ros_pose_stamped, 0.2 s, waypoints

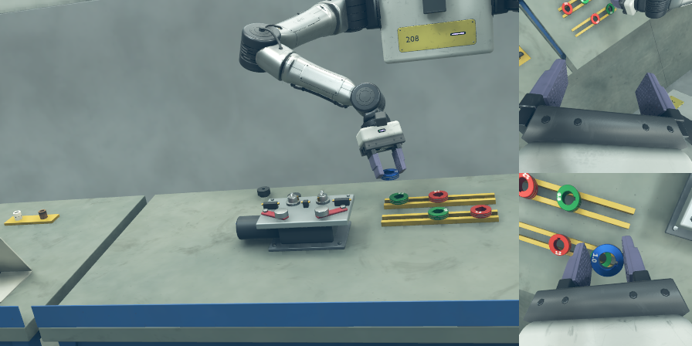R 575 -122 102, 52 24 -82, 42 -91 0, 43. L 474 154 477, 19 -47 -86, -65 -72 25, 94. Camera 2086 7 710, -90 -26 -35, -22 96 -16
right_pose: {position: {x: 0.5755, y: -0.1224, z: 0.1024}, orientation: {x: -0.931, y: -0.207, z: -0.294, w: 0.064}}
right_gripper: {position: 0.0427}
left_pose: {position: {x: 0.4743, y: 0.1539, z: 0.4768}, orientation: {x: 0.911, y: -0.317, z: 0.176, w: 0.197}}
left_gripper: {position: 0.0940}

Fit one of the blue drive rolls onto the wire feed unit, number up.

right_pose: {position: {x: 0.6085, y: -0.1835, z: 0.1162}, orientation: {x: -0.890, y: -0.347, z: -0.277, w: 0.107}}
right_gripper: {position: 0.0341}
left_pose: {position: {x: 0.4745, y: 0.1538, z: 0.4769}, orientation: {x: 0.911, y: -0.316, z: 0.175, w: 0.197}}
